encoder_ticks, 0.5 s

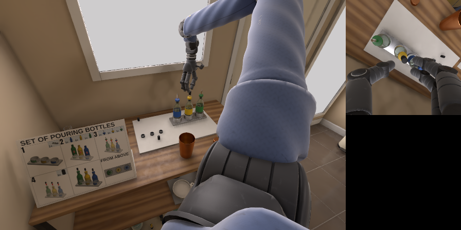R joints -10 121 -20 83 -68 41 1, 501 -896 260, -7 13 -99, 9 99 12, 38, tips 0 -31 176, 15 31 178, -15 28 178. Torso joints 753. Base. Head -57 36. Camera 102 -85 703, 44 -67 -59, -84 -54 0
1933,3429,1822,2996,1278,2515,2054,38,0,-31,176,15,31,178,-15,28,178,753,0,0,2048,1400,2458

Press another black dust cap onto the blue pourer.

1879,3450,1915,3009,1275,2512,2131,39,0,-31,176,15,30,178,-15,30,178,753,0,0,2048,1401,2458
